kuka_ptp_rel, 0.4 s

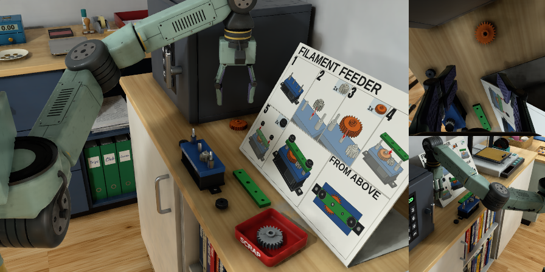R joints -70 109 74 72 76 111 100, 710 294 986, 0 0 -100, 95 -31 0, 66. Torso joints 557. Base. Camera 340 -564 1405, 27 82 -50, 95 -32 0

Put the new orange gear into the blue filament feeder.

PTP_REL {A1 3.19, A2 -0.39, A3 2.32, A4 -8.44, A5 2.62, A6 -0.70, A7 4.25}
